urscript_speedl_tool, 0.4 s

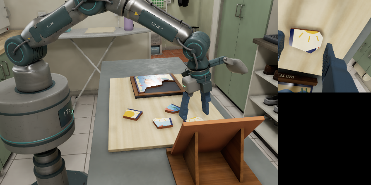R 227 433 727, 20 98 5, 94 -21 26, 74. Base. Camera 1355, -1 44 90, 100 2 0

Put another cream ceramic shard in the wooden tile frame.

speedl(in_tool([0.000, -0.014, 0.062, 0.00, 0.00, 0.00]), a=5)
rq_move(46)
set_base([0.000, 0.000, 0.000])
